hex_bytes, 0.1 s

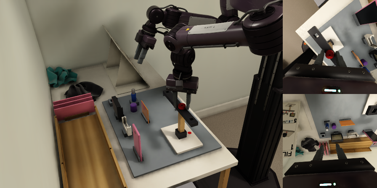R -42 509 1040, -40 91 -15, 34 0 -94, 40. L 123 587 779, 1 100 -2, -94 2 34, 37. Base. Camera 777, -3 56 83, 100 6 0

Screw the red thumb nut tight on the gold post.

800800800800800800A3B800800800806804523A9F800800800
